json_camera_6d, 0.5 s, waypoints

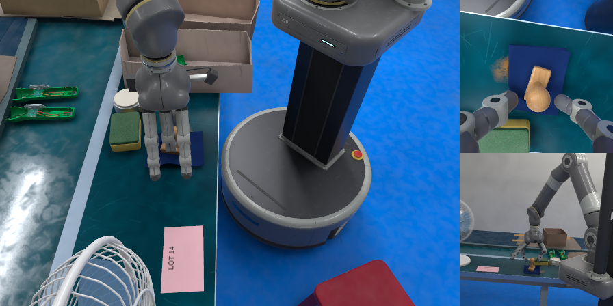R -126 -49 776, -1 62 79, 10 78 -61, 47, tips 0 -36 176, 30 120 161, 0 34 178, -30 118 163. Camera 653, 1 -62 -79
{"arm": {"position": [-0.126, -0.049, 0.776], "rotation": [0.995, -0.068, 0.068, 0.096, 0.783, -0.615], "gripper": 0.047, "thumb": [0.000, -0.036, 0.176], "index": [0.030, 0.120, 0.161], "middle": [0.000, 0.034, 0.178], "ring": [-0.030, 0.118, 0.163]}}

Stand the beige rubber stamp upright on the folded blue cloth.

{"arm": {"position": [-0.124, -0.085, 0.721], "rotation": [0.995, -0.068, 0.068, 0.096, 0.783, -0.615], "gripper": 0.048, "thumb": [0.000, -0.037, 0.176], "index": [0.030, 0.124, 0.157], "middle": [0.000, 0.035, 0.178], "ring": [-0.030, 0.124, 0.157]}}
